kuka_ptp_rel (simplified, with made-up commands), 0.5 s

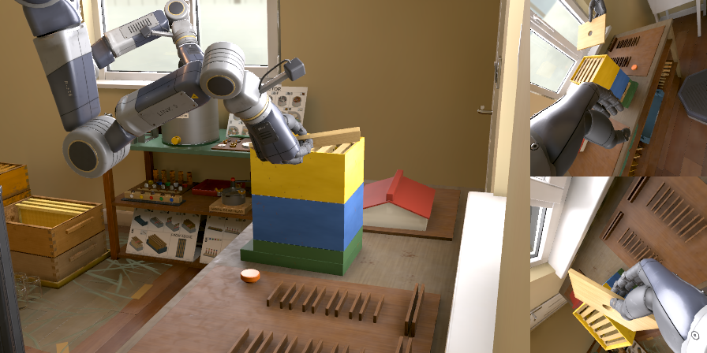R joints 0 16 37 102 30 -95 91, 511 -276 351, 66 72 -21, 12 -39 -91, 2, tips 14 36 124, 22 54 125, 5 52 125, -13 51 121, -26 50 108. L joints 77 47 -63 92 82 -101 -70, 401 314 349, 0 -1 -100, -23 97 -1, 33, tips 15 -23 125, 21 -71 125, 4 -71 125, -12 -71 121, -27 -73 109. Torso joints 844. Base. Camera 159 -1316 605, 25 93 -28, 96 -26 -2

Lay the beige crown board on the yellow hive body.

R: PTP_REL {A1 -9.85, A2 -8.96, A3 -1.60, A4 4.99, A5 5.20, A6 11.32, A7 20.83}
R: GRIP(0.0)
L: PTP_REL {A1 -0.06, A2 0.02, A3 0.00, A4 -0.07, A5 0.00, A6 0.03, A7 -0.01}
L: GRIP(32.6)
